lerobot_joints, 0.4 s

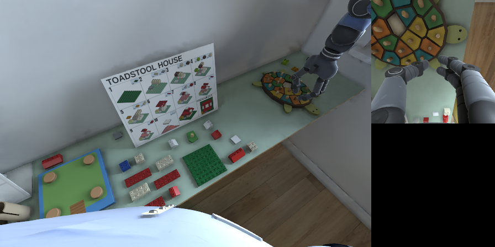R joints 118 47 -127 103 -71 14 -77, 763 -370 94, 0 0 -100, -78 -63 0, 19, tips 0 -21 177, 15 20 179, -15 19 178. Torso joints 609. Base. Camera 127 9 614, 56 13 -82, 22 -97 -1
{"j1.pos": 117.7, "j2.pos": 46.8, "j3.pos": -126.9, "j4.pos": 103.0, "j5.pos": -70.6, "j6.pos": 14.1, "j7.pos": -76.6, "grip.pos": 12, "thumb_x.pos": 0.0, "thumb_y.pos": -21.1, "thumb_z.pos": 176.5, "index_x.pos": 15.2, "index_y.pos": 20.3, "index_z.pos": 178.6, "middle_x.pos": -15.2, "middle_y.pos": 19.5, "middle_z.pos": 178.0, "t1.pos": 608.9, "forward.pos": 0.0, "left.pos": 0.0, "turn_left.pos": 0.0}

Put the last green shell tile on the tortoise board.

{"j1.pos": 117.4, "j2.pos": 44.9, "j3.pos": -124.1, "j4.pos": 111.6, "j5.pos": -70.4, "j6.pos": 12.5, "j7.pos": -70.1, "grip.pos": 12, "thumb_x.pos": 0.0, "thumb_y.pos": -21.7, "thumb_z.pos": 176.6, "index_x.pos": 15.2, "index_y.pos": 20.6, "index_z.pos": 178.7, "middle_x.pos": -15.2, "middle_y.pos": 18.9, "middle_z.pos": 178.2, "t1.pos": 606.3, "forward.pos": -0.1, "left.pos": 0.1, "turn_left.pos": 0.0}
